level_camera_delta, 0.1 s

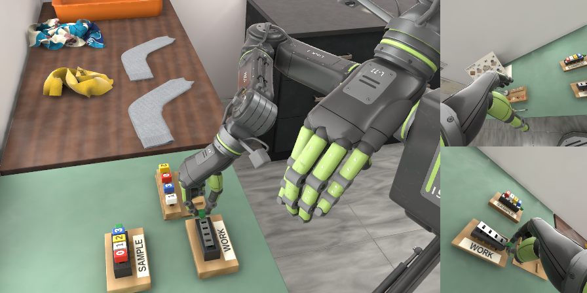R -28 591 607, 2 100 -3, -98 1 -22, 1, tips 17 35 125, 16 58 125, 7 45 63, -10 43 56, -22 42 51. L 125 305 364, 0 100 0, 83 0 56, 96, tips 15 12 123, 21 -106 124, 4 -106 125, -13 -107 122, -28 -104 102. Base. Camera 649, 1 59 81, 100 -1 0

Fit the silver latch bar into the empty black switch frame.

R500499499500500500499t501509497i501490497m500500500r500500500l500500500 L500500500 B500500500
